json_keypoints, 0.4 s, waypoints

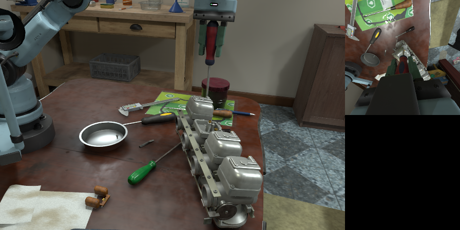R 454 -229 253, -11 -10 -99, 66 -75 0, 32. Camera 26 -741 424, 47 74 -48, 85 -52 3
{"arm": {"points": [468.0, -216.9, 371.7, 437.3, -209.7, 253.1, 471.2, -248.6, 253.1]}}

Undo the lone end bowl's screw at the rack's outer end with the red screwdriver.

{"arm": {"points": [465.5, -217.2, 372.9, 460.5, -208.2, 251.5, 450.6, -248.7, 256.2]}}
